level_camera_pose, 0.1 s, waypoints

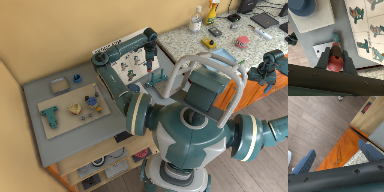R 556 831 673, 0 100 0, -97 0 25, 110. L 34 907 922, -1 100 0, -5 0 100, 31. Base. Camera 1119, 0 80 60, 100 -1 0
R639708418500600500403500525110 L508727481499600500495500600031 B500500500

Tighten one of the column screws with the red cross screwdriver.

L509729481499600500495500600022
